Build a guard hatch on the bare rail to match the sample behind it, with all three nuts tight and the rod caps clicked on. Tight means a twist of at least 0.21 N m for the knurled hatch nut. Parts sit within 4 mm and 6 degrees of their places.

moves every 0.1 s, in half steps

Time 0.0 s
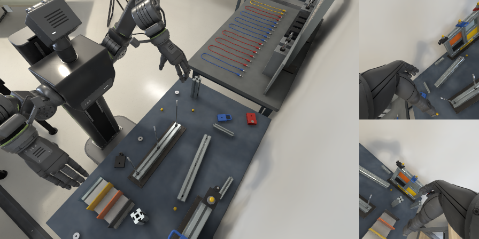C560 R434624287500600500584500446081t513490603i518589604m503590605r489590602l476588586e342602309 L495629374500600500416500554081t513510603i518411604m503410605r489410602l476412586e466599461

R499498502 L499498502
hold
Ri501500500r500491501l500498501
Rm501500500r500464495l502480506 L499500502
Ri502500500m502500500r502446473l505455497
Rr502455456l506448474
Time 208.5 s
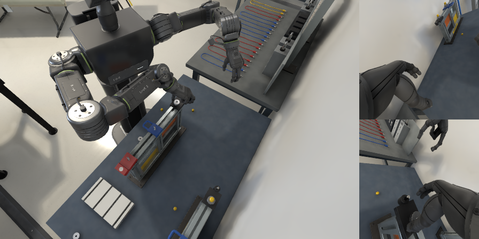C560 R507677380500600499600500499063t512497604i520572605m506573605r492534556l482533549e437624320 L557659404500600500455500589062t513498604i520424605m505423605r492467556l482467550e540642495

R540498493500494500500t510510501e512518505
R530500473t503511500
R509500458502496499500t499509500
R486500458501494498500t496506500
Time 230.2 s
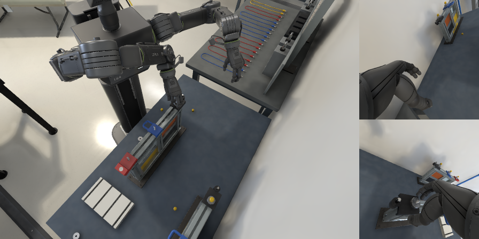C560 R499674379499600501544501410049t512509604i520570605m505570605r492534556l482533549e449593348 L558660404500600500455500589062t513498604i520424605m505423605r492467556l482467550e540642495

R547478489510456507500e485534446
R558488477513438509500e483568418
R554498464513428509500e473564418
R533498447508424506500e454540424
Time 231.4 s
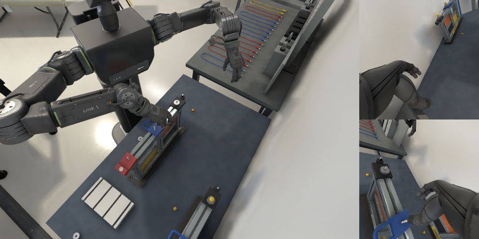C560 R482667343504600500600496499049t512509604i520570605m505570605r492534556l482533549e394612311 L558660404500600500455500589062t513498604i520424605m505423605r492467556l482467550e540642495

R366506430501468483500
R368522444502468485500
R377540460503470487500
R396566486502472493500
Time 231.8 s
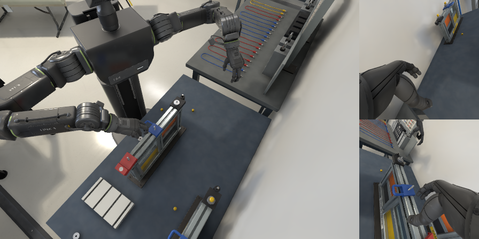C560 R459671333515599502597485518049t512509604i520570605m505570605r492534556l482533549e360625317 L557660404500600500455500589062t513498604i520424605m505423605r492467556l482467550e540642495

R416588511502474499500
R440608538499476504500
R459620555498478509500
R475626567497480511500e526522480
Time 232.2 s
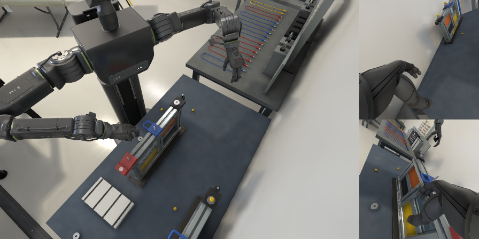C560 R449691340512599504594487532049t512509604i520570605m505570605r492534556l482533549e350634323 L558660404500600500455500589062t513498604i520424605m505423605r492467556l482467550e540642495

R487626572497482513500
R494626576495484512500
R501626577495488512500
R506624573495490512500
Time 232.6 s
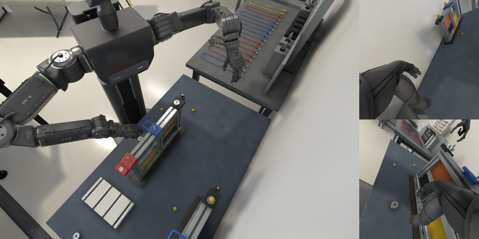C560 R448715353504600502591496541049t512509604i520570605m505570605r492534556l482533549e361641316 L558660404500600500455500589062t513498604i520424605m505423605r492467556l482467550e540642495

R510618564496492509500
R507598548496494507500
R504574530
R502542514
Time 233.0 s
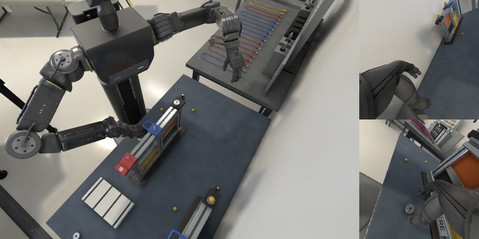C560 R449732361499600500590501544049t512509604i520570605m505570605r492534556l482533549e372655314 L558660404500600500455500589062t513498604i520424605m505423605r492467556l482467550e540642495

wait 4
R498500501
hold
hold
R501508498t500501500i500499500l501499501
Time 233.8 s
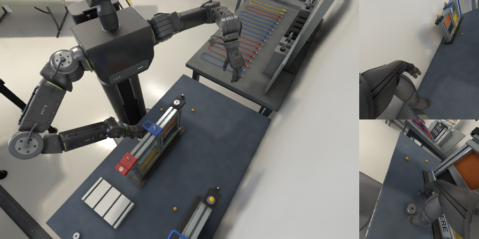C560 R449733361500600500590500544049t512509604i520570605m505570605r492534556l482533549e373657314 L558660404500600500455500589062t513498604i520424605m505423605r492467556l482467550e540642495

R505516495t501511499i500494500m500495500r500500499l501499500
R507526494t500502500i500498500m500498500r500499500l501499501
R505530496t501509499i500495500m500496500r500500499l500500499
R502532499t500497500i500501500m501499500r500500501l500500501
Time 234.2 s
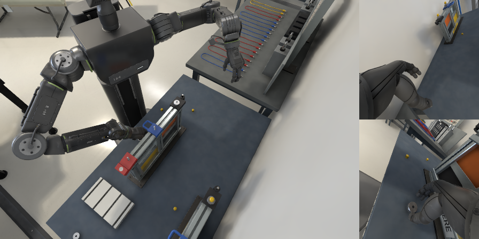C560 R451737360499600500590500544040t513514604i520566605m505567605r492533555l482532550e375659314 L558660404500600500455500589062t513498604i520424605m505423605r492467556l482467550e540642495

R498530501
R498522501i500501500l500500501
hold
Rr500500499
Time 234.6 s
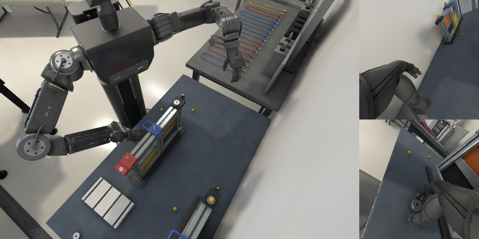C560 R451741360500600500590500544042t513512604i520567605m506566605r492534556l482533550e375661315 L558660404500600500455500589062t513498604i520424605m505423605r492467556l482467550e540642495

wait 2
Rt500506500i500494500m500495500
Rt500512500i500489500m500489500
Rt500512500i500488500m500489500
Rt500502500i500499500m500498500
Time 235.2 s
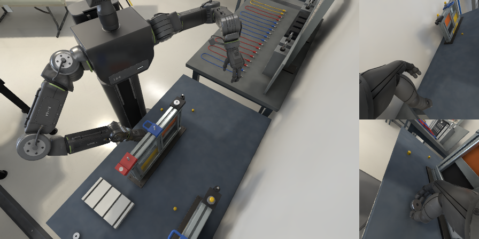C560 R451741360500600500590500544025t513521604i520557605m506558605r492534555l482533550e375661315 L558660404500600500455500589062t513498604i520424605m505423605r492467556l482467550e540642495

Rt500503499i500498499m499499499r500500499l500500499
Rt500506499i499498499m499498499r500500497l501500498
R498490501500498500500i499496499
R496472501l501500498
